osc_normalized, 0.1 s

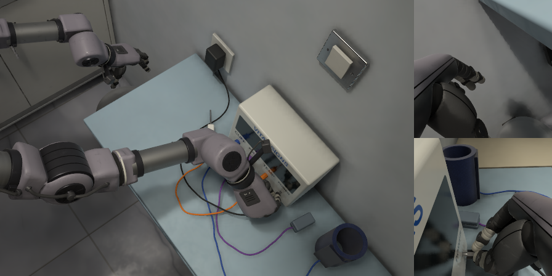R 643 -575 883, 56 -6 -83, -30 -95 -13, 0, tips 13 39 123, 21 50 125, 5 44 68, -12 42 60, -27 39 54. L 594 -12 734, 0 0 -100, -100 0 0, 96, tips 15 12 123, 26 -105 124, 5 -106 125, -16 -106 122, -40 -102 103. Camera 270 -651 1855, 31 27 -91, 79 -61 9

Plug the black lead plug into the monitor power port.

[-0.004, -0.001, -0.003, 0.000, 0.000, 0.000, 0.80, 0.000, 0.000, 0.000, 0.000, 0.000, 0.000, 0.000, 0.000, 0.000, 0.000, 0.000, 0.000, 0.000, 0.000, 0.000, 0.000, 0.000, 0.000, 0.000, 0.000, 0.000, -1.00, 0.000, 0.000, 0.000, 0.000, 0.000, 0.000, 0.000, 0.000, 0.000, 0.000, 0.000, 0.000, 0.000, 0.000, 0.000]
